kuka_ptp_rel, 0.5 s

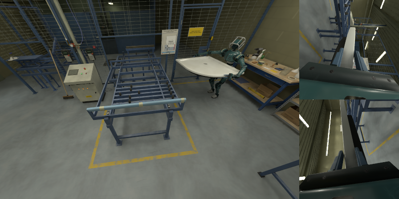R joints 68 62 -85 35 10 58 -28, 636 -537 1008, 85 51 -10, 1 -21 -98, 36. L joints 70 61 -86 36 10 57 -27, 645 523 1019, 85 -52 -9, -3 -21 98, 35. Torso joints 402. Base. Camera 2429 1845 2012, -16 -72 -67, -97 25 -3

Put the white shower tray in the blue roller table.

R: PTP_REL {A1 -0.05, A2 0.08, A3 0.05, A4 0.06, A5 0.05, A6 0.05, A7 -0.03}
R: GRIP(0.0)
L: PTP_REL {A1 0.00, A2 0.25, A3 0.06, A4 0.47, A5 -0.01, A6 -0.23, A7 -0.05}
L: GRIP(0.0)
SET_base({forward 64.3, left 0.9, turn_left -0.39})
